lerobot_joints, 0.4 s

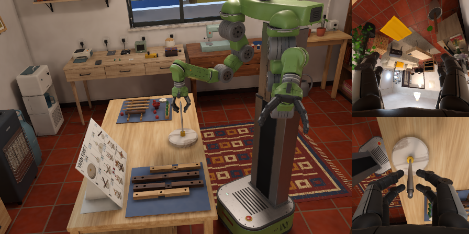R joints -2 -29 72 74 113 156 144, 439 -174 201, 0 0 -100, 88 -48 0, 25, tips 19 -20 146, 18 20 146, -18 20 147, -18 -20 146. L joints 57 0 59 101 128 154 20, 394 575 470, 54 47 -70, -65 76 0, 126, tips 18 74 147, 18 -74 147, -18 -74 147, -18 74 147. Torso joints 830. Base. Camera 1060 1239 1032, -33 -80 -50, -91 42 -7
{"right_j1.pos": -2.2, "right_j2.pos": -29.1, "right_j3.pos": 71.9, "right_j4.pos": 73.7, "right_j5.pos": 113.4, "right_j6.pos": 156.2, "right_j7.pos": 144.2, "right_grip.pos": 20, "right_thumb_x.pos": 18.7, "right_thumb_y.pos": -20.4, "right_thumb_z.pos": 146.3, "right_index_x.pos": 18.4, "right_index_y.pos": 20.3, "right_index_z.pos": 146.5, "right_middle_x.pos": -18.4, "right_middle_y.pos": 20.0, "right_middle_z.pos": 146.6, "right_ring_x.pos": -18.4, "right_ring_y.pos": -20.0, "right_ring_z.pos": 146.3, "left_j1.pos": 56.6, "left_j2.pos": 0.4, "left_j3.pos": 59.2, "left_j4.pos": 101.2, "left_j5.pos": 127.9, "left_j6.pos": 153.6, "left_j7.pos": 19.6, "left_grip.pos": 100, "left_thumb_x.pos": 18.4, "left_thumb_y.pos": 74.0, "left_thumb_z.pos": 146.6, "left_index_x.pos": 18.4, "left_index_y.pos": -74.1, "left_index_z.pos": 146.5, "left_middle_x.pos": -18.4, "left_middle_y.pos": -74.1, "left_middle_z.pos": 146.6, "left_ring_x.pos": -18.4, "left_ring_y.pos": 74.0, "left_ring_z.pos": 146.6, "t1.pos": 829.8, "forward.pos": 0.0, "left.pos": 0.0, "turn_left.pos": 0.0}

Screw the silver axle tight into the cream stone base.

{"right_j1.pos": -2.0, "right_j2.pos": -29.8, "right_j3.pos": 79.6, "right_j4.pos": 62.2, "right_j5.pos": 122.0, "right_j6.pos": 145.8, "right_j7.pos": 102.2, "right_grip.pos": 20, "right_thumb_x.pos": 18.7, "right_thumb_y.pos": -20.9, "right_thumb_z.pos": 146.3, "right_index_x.pos": 18.4, "right_index_y.pos": 21.2, "right_index_z.pos": 146.6, "right_middle_x.pos": -18.4, "right_middle_y.pos": 20.3, "right_middle_z.pos": 146.7, "right_ring_x.pos": -18.4, "right_ring_y.pos": -19.5, "right_ring_z.pos": 146.3, "left_j1.pos": 56.6, "left_j2.pos": 1.3, "left_j3.pos": 56.6, "left_j4.pos": 103.1, "left_j5.pos": 127.5, "left_j6.pos": 154.0, "left_j7.pos": 19.3, "left_grip.pos": 100, "left_thumb_x.pos": 18.4, "left_thumb_y.pos": 74.0, "left_thumb_z.pos": 146.6, "left_index_x.pos": 18.4, "left_index_y.pos": -74.1, "left_index_z.pos": 146.5, "left_middle_x.pos": -18.4, "left_middle_y.pos": -74.1, "left_middle_z.pos": 146.5, "left_ring_x.pos": -18.4, "left_ring_y.pos": 74.1, "left_ring_z.pos": 146.5, "t1.pos": 834.1, "forward.pos": 0.0, "left.pos": 0.0, "turn_left.pos": 0.0}
